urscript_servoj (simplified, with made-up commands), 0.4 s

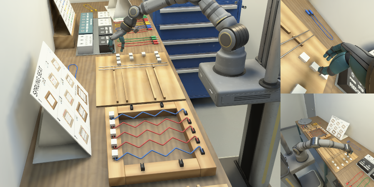R joints 60 50 35 75 -4 32 -39, 558 -288 70, 0 0 -100, 100 0 0, 31, tips 13 18 105, 20 61 106, 5 61 105. Torso joints 574. Base. Camera 621 1302 743, -10 -86 -51, -99 12 -2
servoj([1.0451, 0.8653, 0.6183, 1.3057, -0.0749, 0.5618, -0.6853])
rq_move(157)
set_thumb([0.013, 0.018, 0.105])
set_index([0.020, 0.061, 0.106])
set_middle([0.005, 0.061, 0.105])
set_torso([0.574])
set_base([0.000, 0.000, 0.0000])

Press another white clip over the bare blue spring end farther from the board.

servoj([1.0722, 1.0021, 0.6169, 1.1442, -0.0825, 0.6164, -0.7809])
set_index([0.020, 0.062, 0.106])
